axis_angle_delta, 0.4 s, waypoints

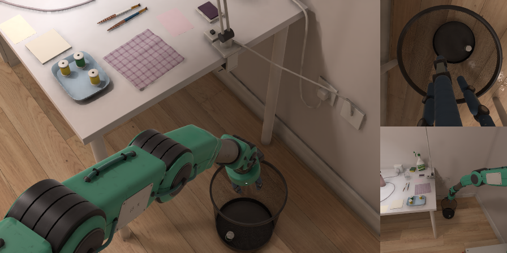R 896 305 344, 24 8 -97, -47 -86 -19, 56. Camera 260 -330 1935, 32 48 -82, 80 -59 -3

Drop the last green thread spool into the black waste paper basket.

position: -4.8 1.0 15.7; rotation: -0.16 0.15 0.98 9.4
